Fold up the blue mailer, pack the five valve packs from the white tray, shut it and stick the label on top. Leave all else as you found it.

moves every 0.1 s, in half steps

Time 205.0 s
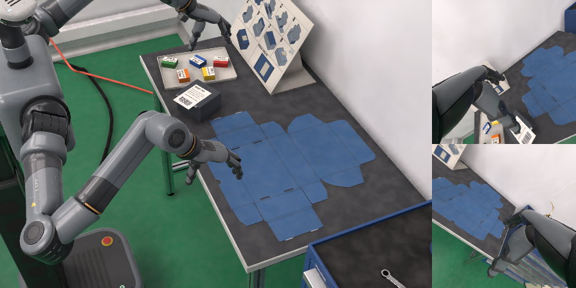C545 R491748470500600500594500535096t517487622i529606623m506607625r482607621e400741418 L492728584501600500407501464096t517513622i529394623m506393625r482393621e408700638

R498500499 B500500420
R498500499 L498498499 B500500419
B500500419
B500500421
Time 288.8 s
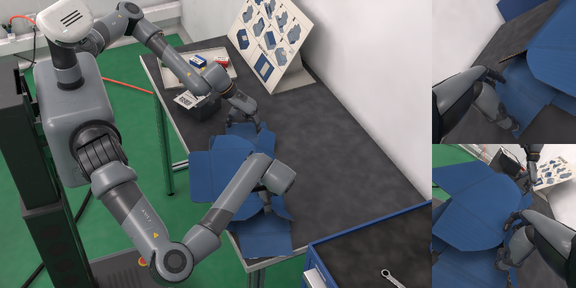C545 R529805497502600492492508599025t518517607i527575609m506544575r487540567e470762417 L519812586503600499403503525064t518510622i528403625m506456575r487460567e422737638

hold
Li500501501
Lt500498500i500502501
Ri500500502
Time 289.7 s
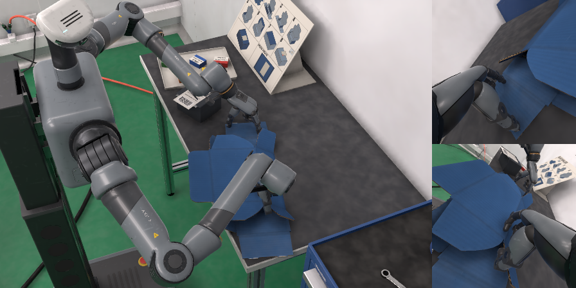C545 R529805497502600492492509599025t518517607i527575609m506544575r487540567e470762416 L519812586503600499403503525064t517510622i528404626m506456575r487460567e422737638

Ri500501501 Lt500498500
hold
hold
Ri500501502 Lt500497500i500499499
Lt500497501i500498499
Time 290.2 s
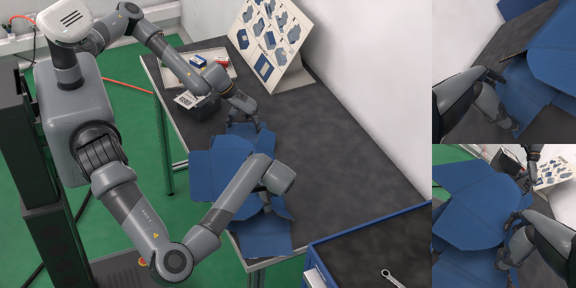C545 R529805497502600491492509599025t518517607i527575608m506544575r487540567e470762416 L519812586503600499403503525064t517510622i528403626m506456575r487460567e422737638

hold
Li500499500
hold
Lt500498500i500500501
hold
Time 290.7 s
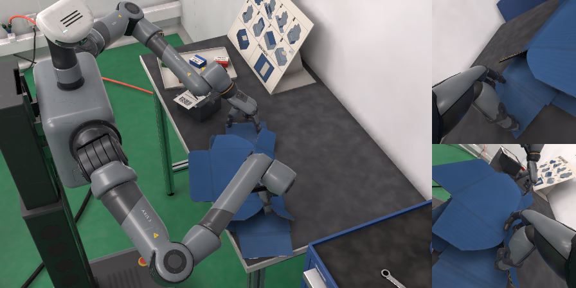C545 R529805497502600491492509599025t518517607i527575608m506544575r487540567e470762416 L519812586503600499403503525064t517509622i528403626m506456575r487460567e422737638

Ri500501503 Li500501500
Li500500499
Li500498499
Li500498499
hold
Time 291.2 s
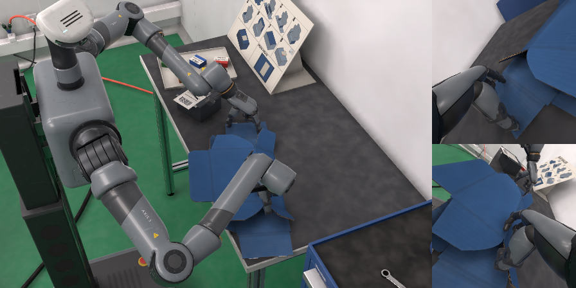C545 R529805497502600492492509599025t518517607i527575609m506544575r487540567e470762416 L519813586503600499403503525064t517509622i528402625m506456575r487460567e422737638

hold
Lt501499500i500499500
Li500501500
Ri500502502
Li500502501
Li500503501
hold
Li500503501
hold
Li500503501
hold
Li500502500
hold
Li500501500
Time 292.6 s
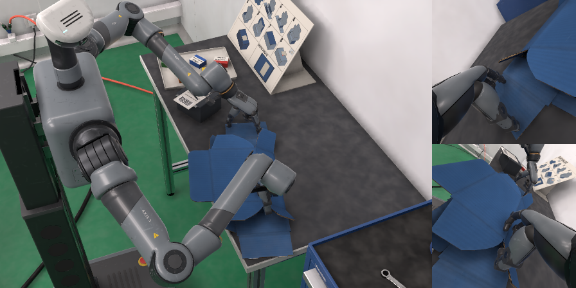C545 R529805497502600492492509599026t518517607i527575609m506544575r487540567e470762416 L519812586503600499403503525064t517510622i528403626m506456575r487460567e422737638

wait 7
Lt500498500
hold
hold
Lt500498501
hold
R504508493t499498501i500504502
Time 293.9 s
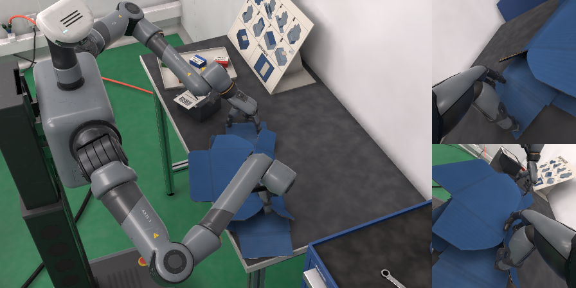C545 R529805497502600492492509599026t518517608i527575609m506544575r487540567e470762416 L519812586503600499403503525064t517510622i528403626m506456575r487460567e422737638

R503502486496502500500i501505502
R501492480495502502500t500498500
R500478473493502505500i500502501
R502466470494500508500
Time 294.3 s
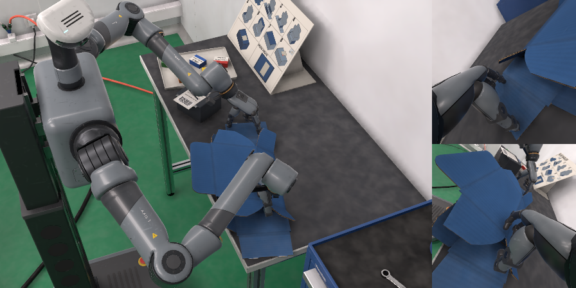C545 R529801492499599488493512599030t517516608i527580611m506544575r487540567e470760415 L519812586503600499403503525063t517510622i528404626m506456575r487460567e422737638

R506460470494500508500i500499499
R513458475494500508500
R517456480495500511500i500498499
R522456482496500512500 Li500500499
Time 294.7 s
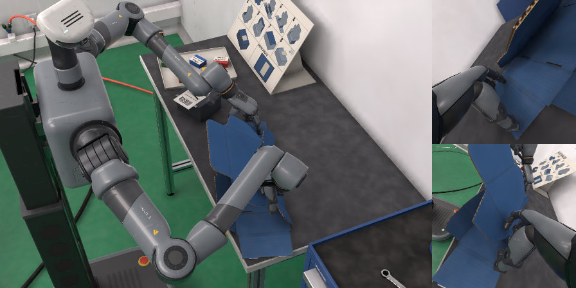C545 R531792487493599485492515599029t517515608i527579609m506544575r487540567e473755414 L519812586503600499403503525063t517510622i528404626m506456575r487460567e422737638

R527460487497500510500i500498499 Li500500499
R532464489497500510500 Li500499500
R538470492499500511500i500499500 Li500501501
R544474493500502509500 Li500502501
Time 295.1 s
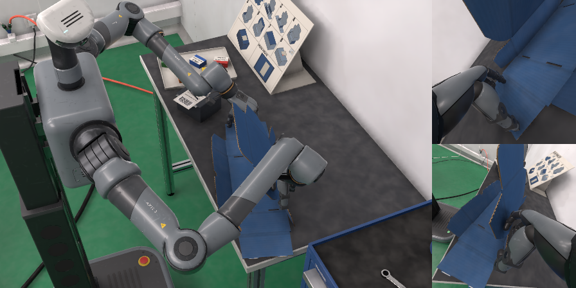C545 R538784484485598484491515598029t517515608i527577609m506544575r487540567e479752418 L519812586503600499403503525063t517509622i528403626m506456575r487460567e422737638

R548480493499504506500
R552486495497508505500
R551490497496510503500
R551492497496510503500
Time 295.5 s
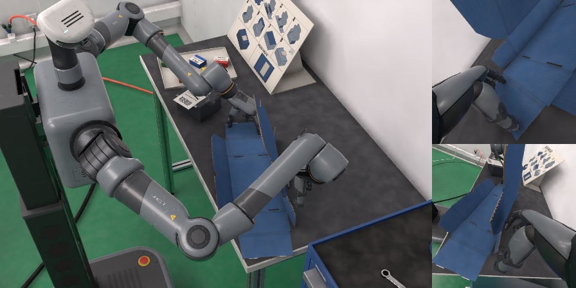C545 R549781483481597483496516599029t517515608i527577609m506544575r487540567e486749425 L520812586503600499403503525063t517510622i528404626m506456575r487460567e422737638

R555496499498510504500
R556502499498510504500
R554506500496510503500
R549510500496510503500
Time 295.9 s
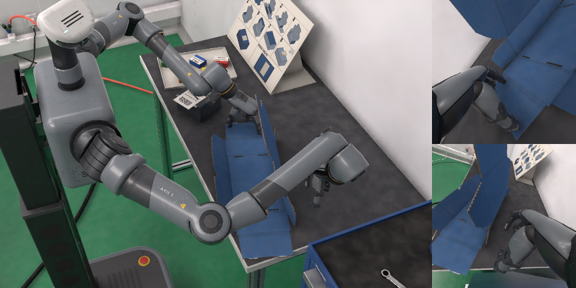C545 R560781483476596483503518598029t517515608i527577609m506544575r487540567e493747434 L520812586503600499403503525063t517510622i528404626m506456575r487460567e422737638

R538510499497508501500
R525508499497506501500
R511506501
hold
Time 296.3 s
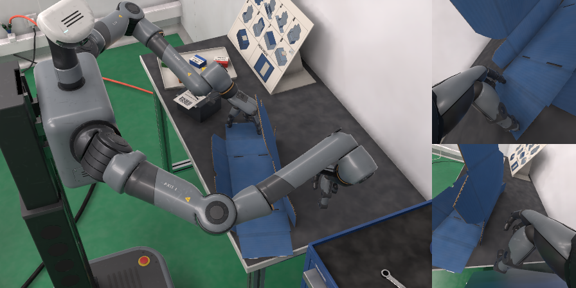C545 R564782483474595483506519598029t517515608i527577609m506544575r487540567e496745439 L520812586503600499403503525063t517510622i528404626m506456575r487460567e422737638

R502502501
Li500502500
hold
hold
Li500502501
Li500503501
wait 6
Li500502500
hold
hold
R502500501
hold
hold
Li500503501
hold
Lt501499500
Li500503501
hold
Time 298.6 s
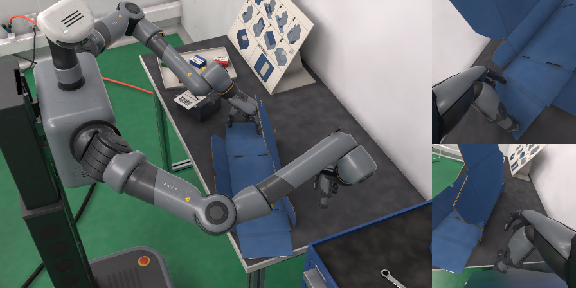C545 R564782483475595483506519598029t517515608i527577609m506544575r487540567e496745439 L520812586503600499403504525063t517510622i528404626m506456575r487460567e422737638

hold
Li500502500
Li500501500
Li500500499
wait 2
R502498501 L499506502
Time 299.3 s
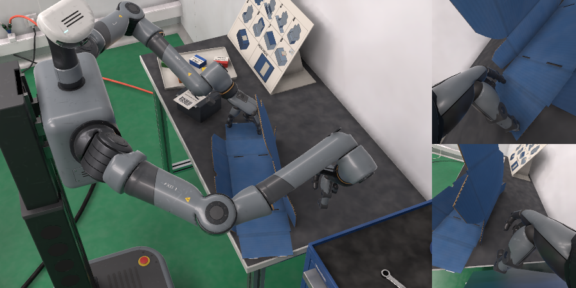C545 R564782483475595483506519598029t517515608i527577609m506544575r487540567e496745439 L520812586503600499403503525063t518510622i528404625m506456575r487460567e422737638

R502486501e499482497 L499494502i500502501e501488498
R502470501e499466497 L499478502i499503501e501472498
R500454500e500458500 L500458500t499502500i500499500e500460500
R498452499e500458500 L496450498t499504500i501492498e499456502
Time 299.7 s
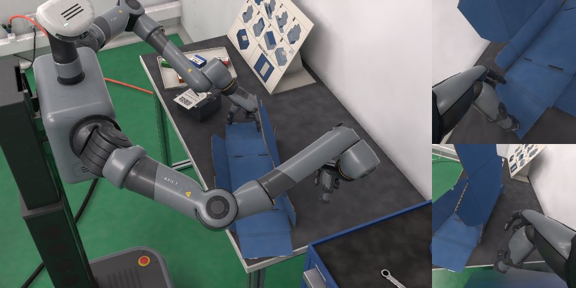C545 R565776483475595483506519598029t517515608i527577609m506544575r487540567e496739439 L520808586502600499403503525062t518509622i528405626m506456575r487460567e422731638

R498456499e500462500 L498454499i501490498e500458500
R500462500e500464500 L500462500e500462500
R499468502e500466500 L502468501e501466498
R500464500e500462500 L500464500i500499500e500464500
